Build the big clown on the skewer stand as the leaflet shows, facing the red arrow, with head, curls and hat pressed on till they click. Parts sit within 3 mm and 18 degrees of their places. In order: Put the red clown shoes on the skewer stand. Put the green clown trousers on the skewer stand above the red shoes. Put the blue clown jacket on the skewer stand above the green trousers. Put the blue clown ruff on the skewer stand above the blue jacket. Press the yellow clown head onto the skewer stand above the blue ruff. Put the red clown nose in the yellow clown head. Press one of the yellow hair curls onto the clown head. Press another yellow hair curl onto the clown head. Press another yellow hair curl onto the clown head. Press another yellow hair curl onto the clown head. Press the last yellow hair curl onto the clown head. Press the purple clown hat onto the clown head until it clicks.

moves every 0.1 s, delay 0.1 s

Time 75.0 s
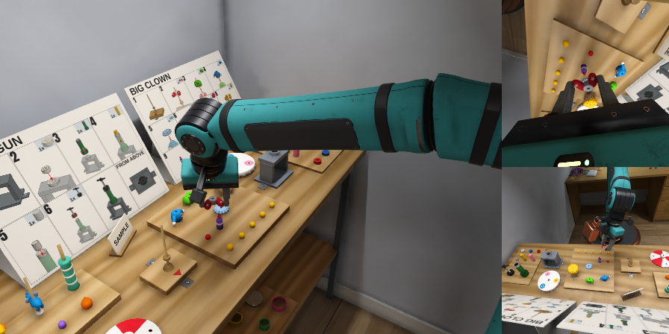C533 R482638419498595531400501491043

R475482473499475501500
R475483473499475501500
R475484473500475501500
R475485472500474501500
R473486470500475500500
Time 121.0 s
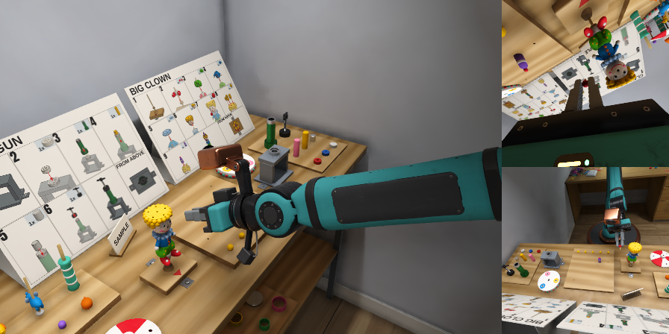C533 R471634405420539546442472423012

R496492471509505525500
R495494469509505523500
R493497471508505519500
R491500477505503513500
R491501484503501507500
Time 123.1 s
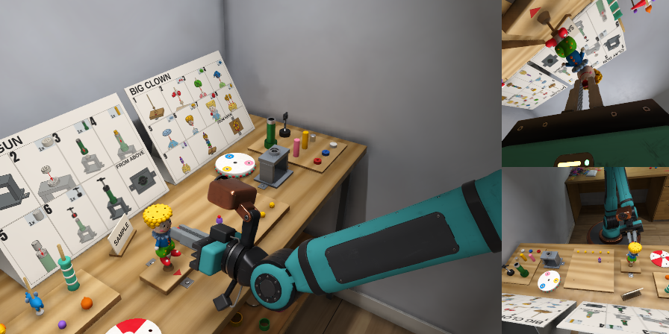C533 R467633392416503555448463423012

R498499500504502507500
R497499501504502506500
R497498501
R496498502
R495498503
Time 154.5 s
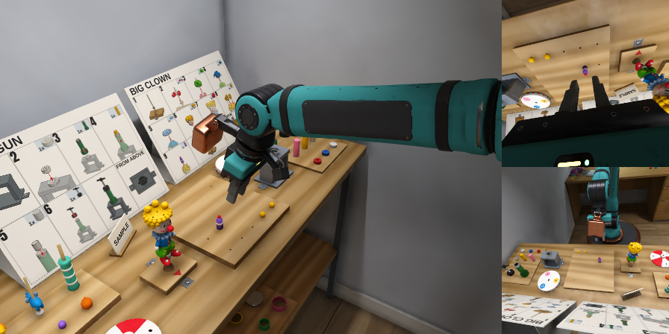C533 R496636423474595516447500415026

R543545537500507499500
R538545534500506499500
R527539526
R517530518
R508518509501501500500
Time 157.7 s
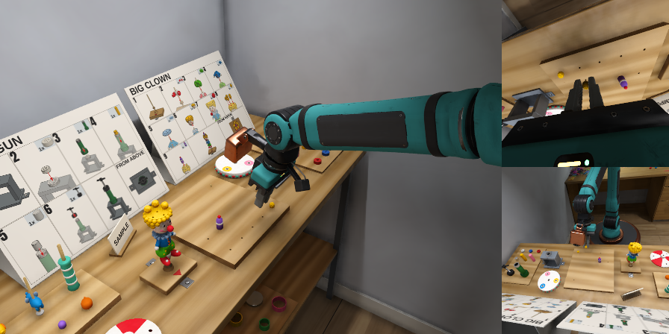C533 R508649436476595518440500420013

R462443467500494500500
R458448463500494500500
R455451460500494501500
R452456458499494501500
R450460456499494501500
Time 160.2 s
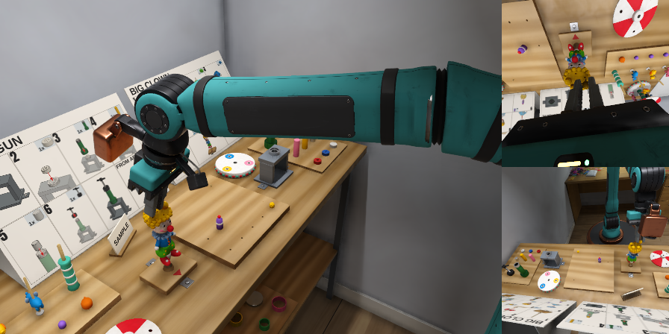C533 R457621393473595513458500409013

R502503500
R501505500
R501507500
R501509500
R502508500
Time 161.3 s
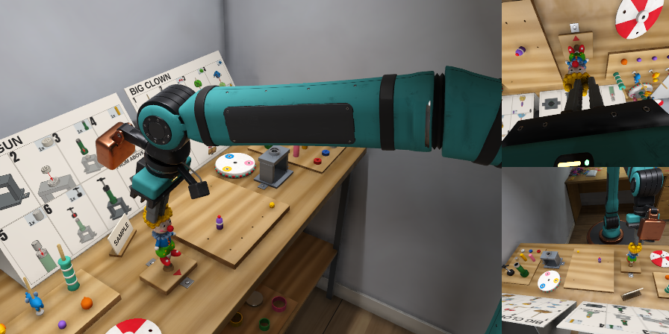C533 R457625393472595514458501409013

R501500500500500500509
R501498500
R501497500500500500509
R501496500500500500509
hold
R501495500500500500509
R501495500500500500509
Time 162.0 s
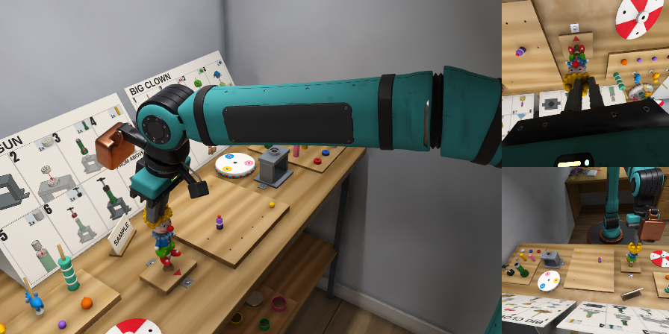C533 R457625393473595513458501409014

R501496500500500500509
R502497500500500500509
hold
hold
R502498500500500500514
R501498500500500500505
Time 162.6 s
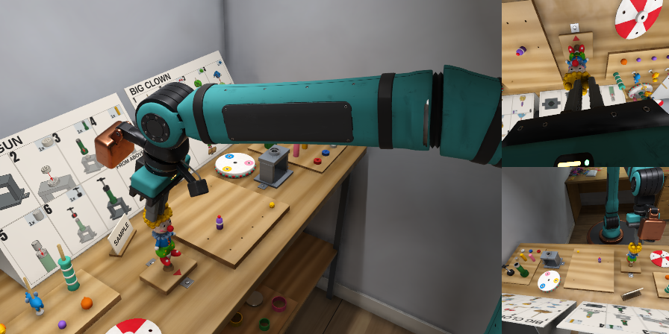C533 R457624393473595513458501409014

R502496499
R503490499
R509482499
R515474501500501501500
R526475509500502500500
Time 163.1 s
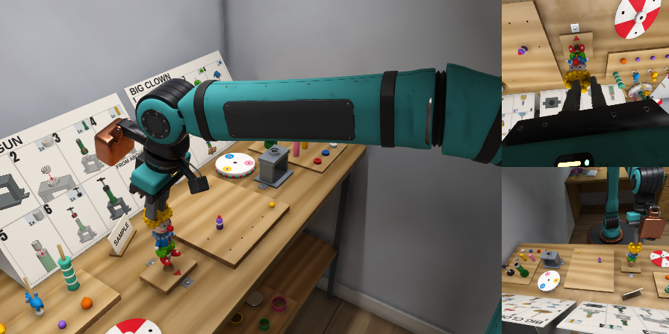C533 R458622393473595513458501409019

R538481520500503500500
R548493531500505500507
R553504538500507500500
R555513541500508499500
R554520543499509499500
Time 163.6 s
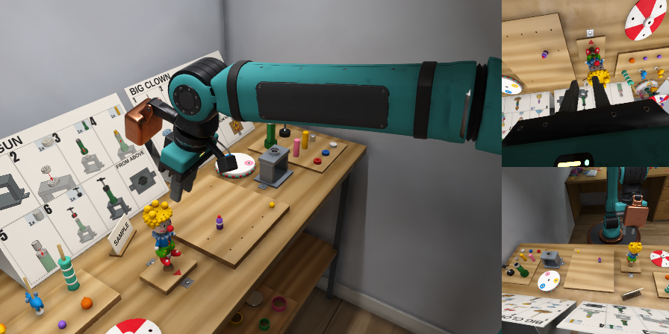C533 R472617401473595514454500411026

R553524544499509499500
R551528544500509499500
R550530544500509499500
R549532544500509499500
R548534544500510498500
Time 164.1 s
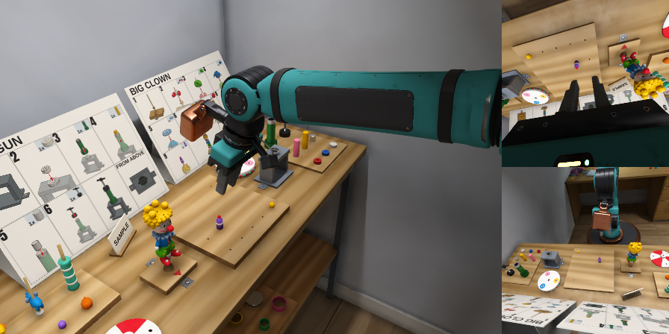C533 R491626418476596516444499417026

R546536543500510499500
R545538543500509498500
R543540542500509499500
R539542541500508499500
R534545538500507499500
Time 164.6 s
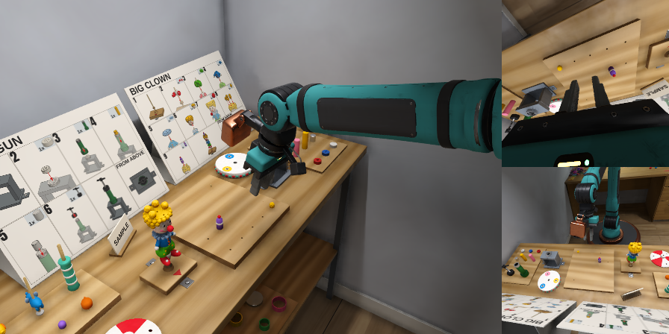C533 R511642436479596518433499426026

R526541531501505499500
R517535522
R509523513
hold
hold
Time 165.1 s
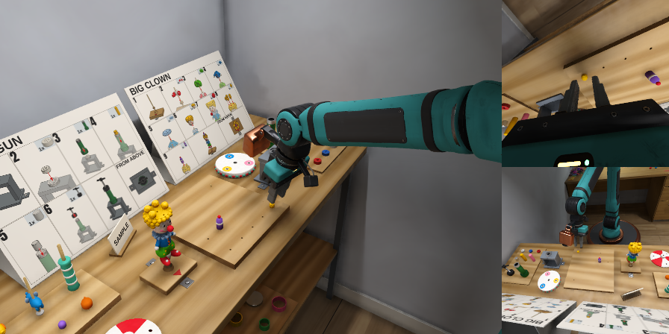C533 R519655446481596519429500430026

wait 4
R500499499
hold
R499499499
hold
R500499499
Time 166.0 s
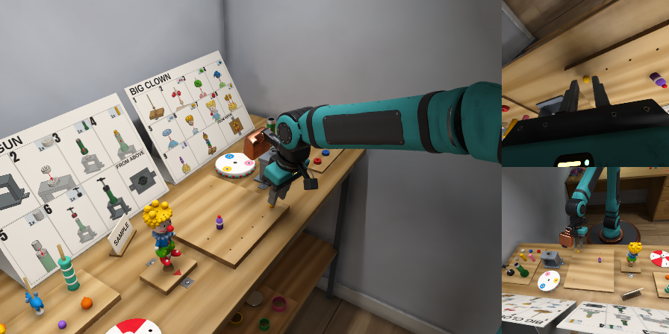C533 R519657447481596519429500430026

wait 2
R500504499
R500508500
R499513501
R498515502
R498513501
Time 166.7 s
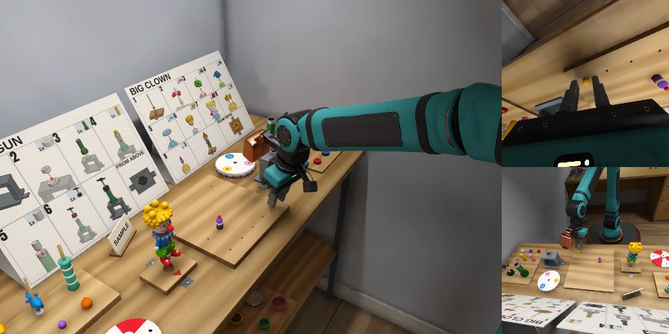C533 R518659447481596519429500430026

R498510501
R499506500
R500503500
hold
hold
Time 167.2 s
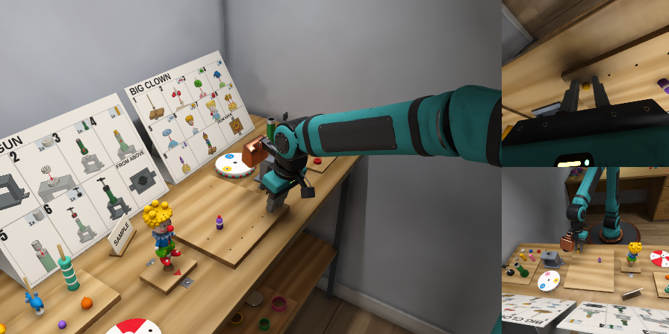C533 R518663448481596519429500430026

hold
R500499499500500500484
hold
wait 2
R501495500
R501489500
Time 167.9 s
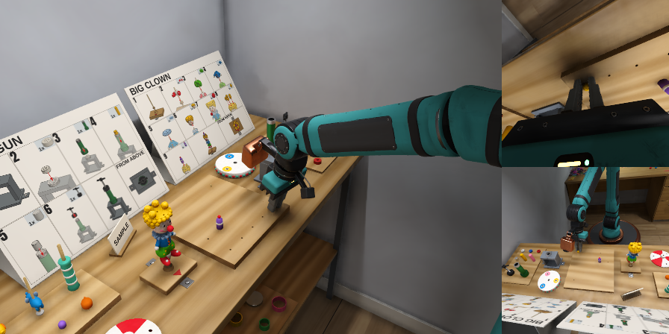C533 R517663448481596519429500430013

R499477497
R494463493
R486452485500498500500
R476447476500497500500
R468447467500496500500
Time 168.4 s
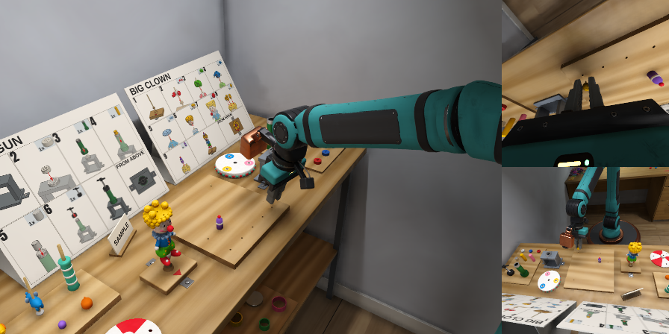C533 R516654446481596519429500429013

R461450461499495500500
R457454457499494500500
R455458455499494501500
R453461453500494501500
R452463452500494501500
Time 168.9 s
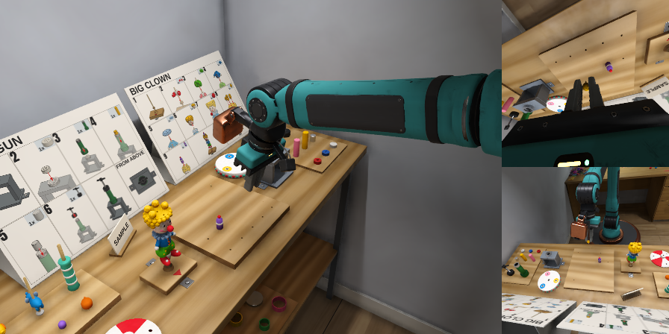C533 R501635432481597518434501425013

R451466451500494500500
R450468451499494500500
R449472450499494501500
R448475448499494501500
R449481449499494501500
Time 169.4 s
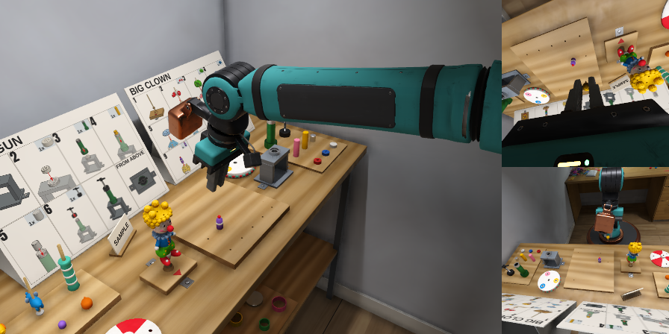C533 R482622414480596517440501420013

R451489450499495501500
R459499459
R471507470
R483510482500499500500
hold
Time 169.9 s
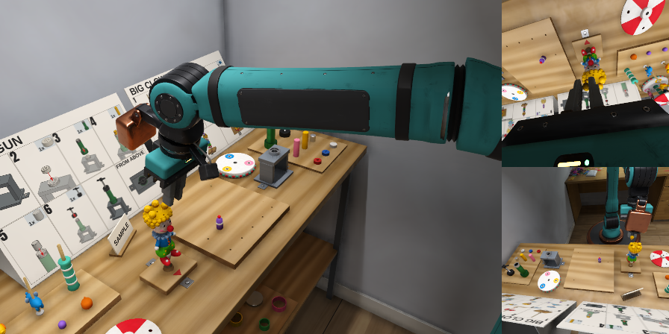C533 R464619396478596515445500417013

hold
R500501499
hold
hold
hold
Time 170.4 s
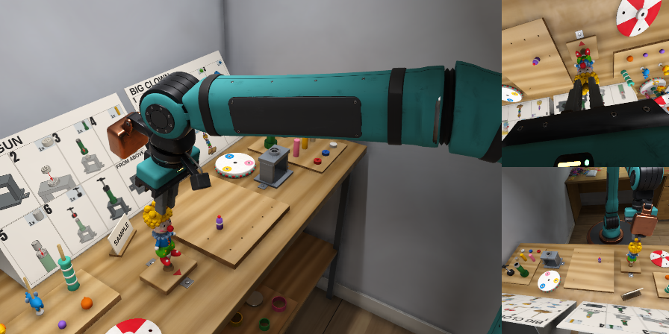C533 R462621394478596515445501416013

hold
hold
R503499500
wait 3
R501498500
hold
hold
R501500500
R501502500
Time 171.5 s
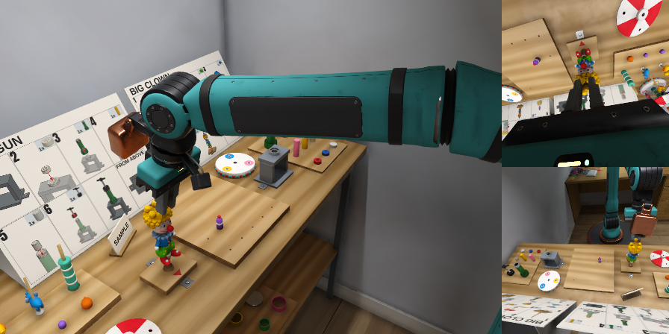C533 R462621394478596515445501416013

R501504500
R501506500
R502508500
R502508500
R501508500500500501500
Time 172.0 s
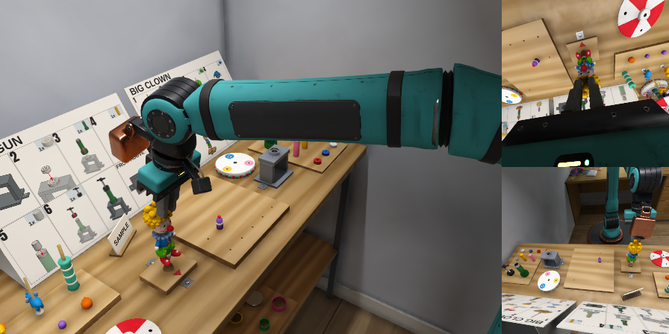C533 R463624394478596515445501416013

R501506500
hold
hold
hold
R501500500500500499509
R501498500
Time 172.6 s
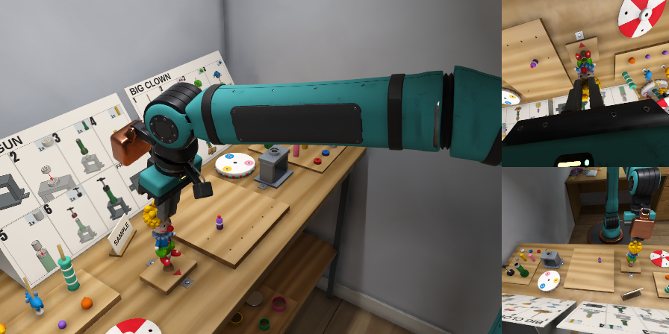C533 R462625394477596515445500416013

R501497500500500500509
R501496500500500500509
hold
R501495500500500500509
R502495500500500500509
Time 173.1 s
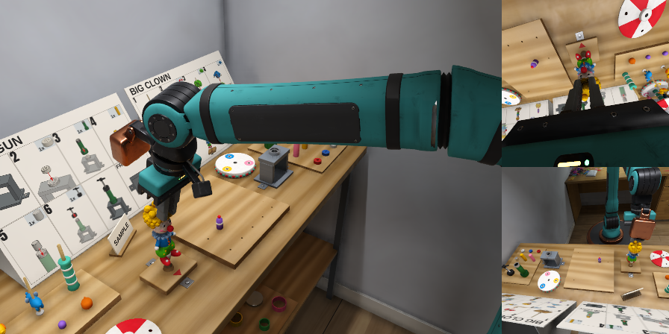C533 R462625394478596515445500416014

R502496500500500500509
R502497500500500501509
hold
hold
hold
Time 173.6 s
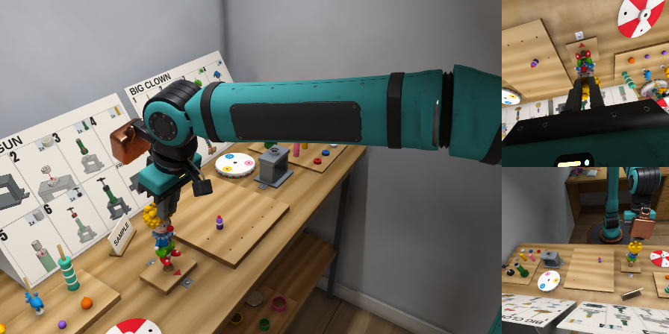C533 R462624394477596514445500416014

R501499500500500500514
R501499500500500500505
hold
hold
R502497499
R503493498
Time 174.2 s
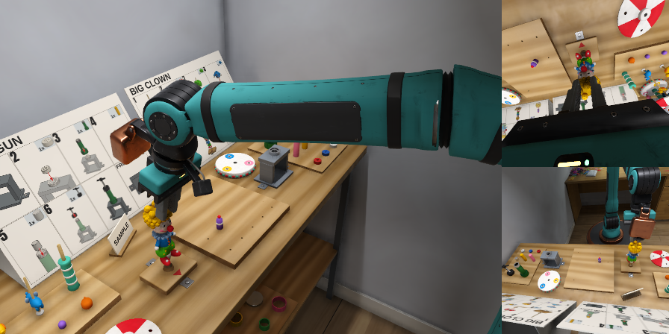C533 R462624394477596514445500416019

R505487498
R508481500
R513479504
R521487515
R529499526501501500509
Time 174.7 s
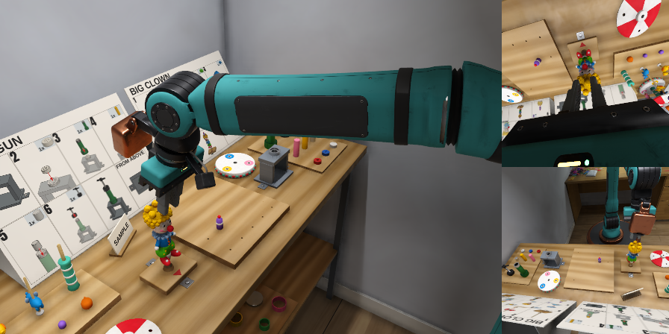C533 R464620394477596514445500416019

R533513537
R535524543501502501500
R534533546501502501500
R532539546502502502500
R530544545502502502500
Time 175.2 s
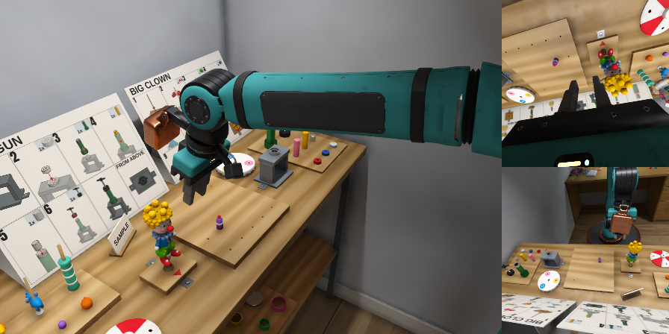C533 R476625407477596515444500417028

R527546543502502501500
R521548539502502501500
R515547533501502501500
R509540524
R504529515
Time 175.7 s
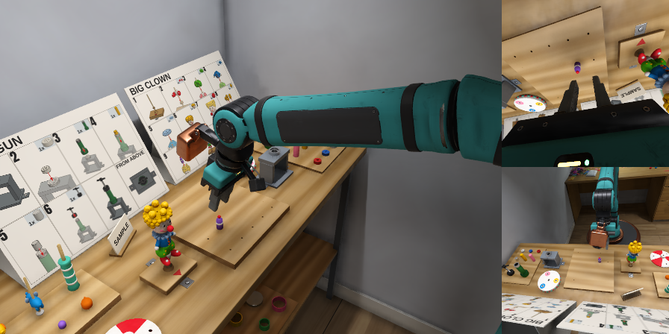C533 R485643424475595517442500418028

R501517507
hold
hold
R501500500
hold
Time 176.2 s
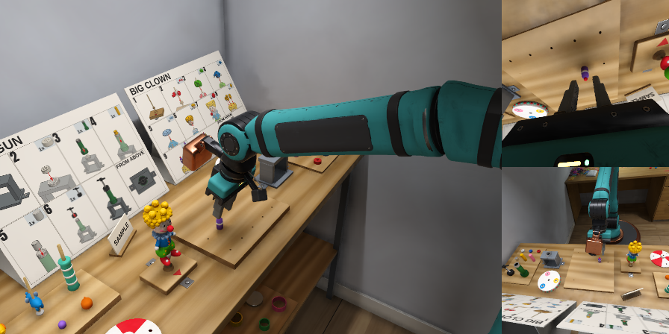C533 R486651428475595518441500419028

hold
R499505500
R497510501
R496516502
R495518503
R496517503
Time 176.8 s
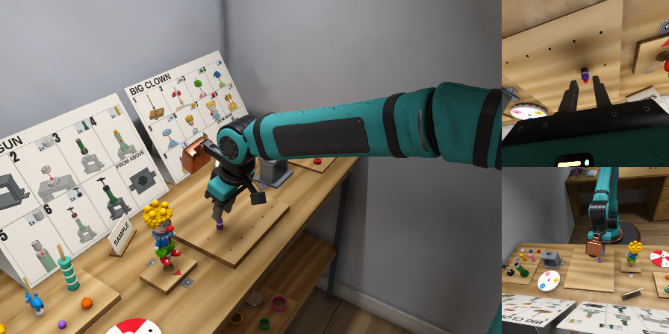C533 R485654428475595518441500419028

R497514503
hold
hold
hold
hold
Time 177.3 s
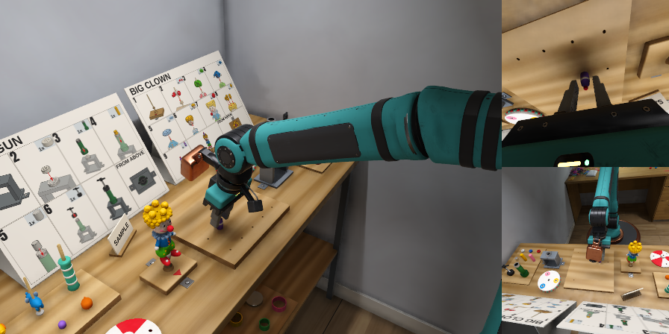C533 R484659429475595518441500419028

hold
hold
R500499499
hold
hold
R500499499501500500482
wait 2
R501499499500500500500
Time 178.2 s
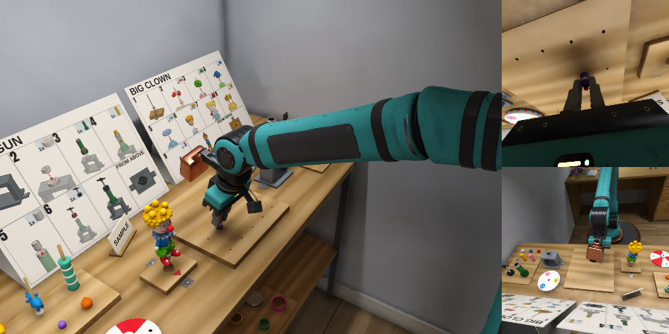C533 R483659429475595519441501419015

R501495500
R501488500500500500495
R499476497500500500504
R495461493500499500500
R489448486500497500500
R483439479500495500500
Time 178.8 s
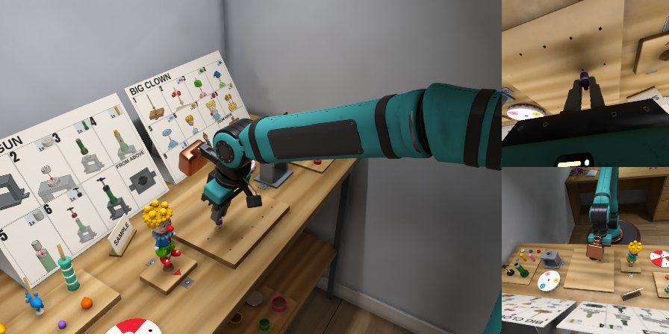C533 R483653428475595518442501419015

R478436472500493500500
R474435467500492501500
R471437464499492501500
R469439461499492501500
R467443459499492500500
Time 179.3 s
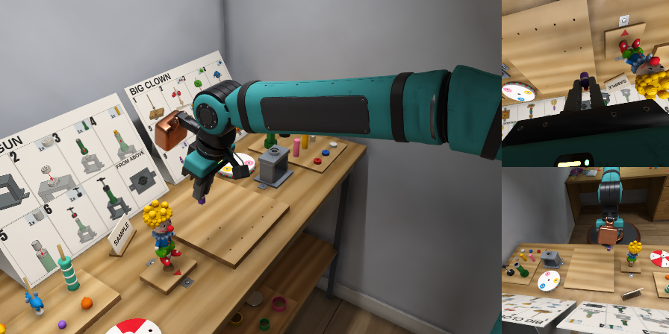C533 R474630418474595517449501414015

R465448456499492500500
R466460457500492500500
R469478462
R477495470500496501500
R485509481
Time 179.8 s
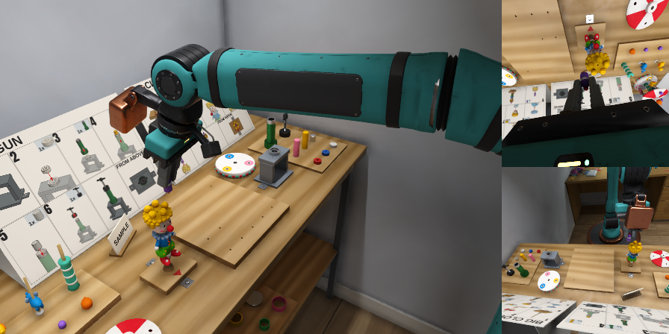C533 R461612402473595514458501409015

R493513490499498501500
R498510496
hold
R501501499500500500500
hold
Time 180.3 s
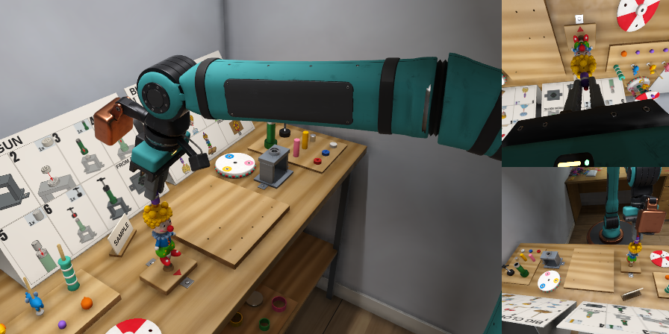C533 R457615398472595512460500408015

hold
hold
R501502500499500501500
R501505500498500501500
R501508500
